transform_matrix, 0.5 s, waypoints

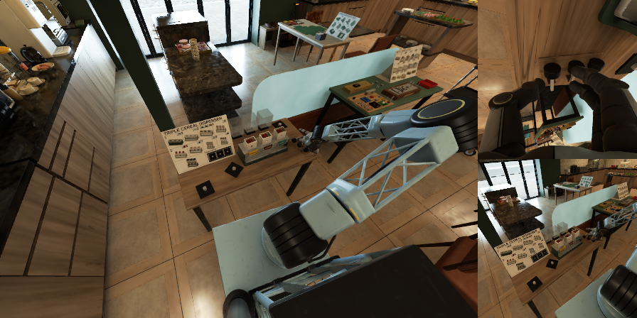R 587 -517 76, 40 -31 -86, 89 34 29, 46, tips 0 -36 176, 30 34 178, 0 33 178, -30 125 157. Base. Camera 10 181 938, 57 -18 -80, -30 -96 0
matrix: -0.202 0.894 0.399 0.587 0.887 0.340 -0.312 -0.517 -0.415 0.291 -0.862 0.076; gripper: 0.046; thumb: 0.000 -0.036 0.176; index: 0.030 0.034 0.178; middle: 0.000 0.033 0.178; ring: -0.030 0.125 0.157
base: 0.000 0.000 0.000

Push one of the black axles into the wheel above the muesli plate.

matrix: -0.195 0.897 0.396 0.585 0.889 0.332 -0.315 -0.519 -0.414 0.291 -0.863 0.037; thumb: 0.000 -0.036 0.175
